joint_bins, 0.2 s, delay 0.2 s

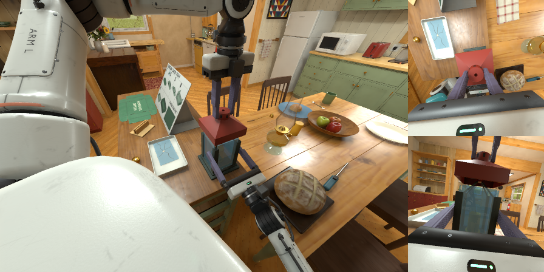R joints 29 4 -66 81 -13 12 -139, 439 259 110, 33 93 17, 94 -33 0, 112. L joints -36 135 46 96 125 -87 107, 448 286 266, 0 0 -100, 95 -33 0, 46. Torso joints 404. Base. Head 45 41. Camera 130 59 501, 53 53 -66, 70 -71 0

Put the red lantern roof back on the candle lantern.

128 128 128 128 128 128 128 209 127 128 127 130 127 130 129 72 128 128 128 128 128 128
